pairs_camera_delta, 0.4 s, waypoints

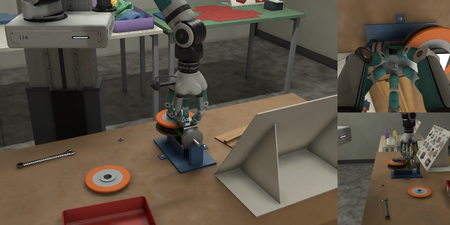R 54 16 1165, -1 90 45, 52 -38 77, 32, tips 0 -25 147, 25 -12 148, 14 19 146, -14 19 146, -23 -7 146. Camera 664, 1 -89 -45

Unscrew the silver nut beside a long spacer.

position x=+0 y=+0 z=+1 rotation rx=-0.1 ry=+44.7 rz=+22.0 grip=+1 thumb thumb_x=+0 thumb_y=+1 thumb_z=+0 index index_x=-4 index_y=+7 index_z=-2 middle middle_x=+0 middle_y=+1 middle_z=+0 ring ring_x=-2 ring_y=+1 ring_z=+1 little little_x=-1 little_y=+0 little_z=+1
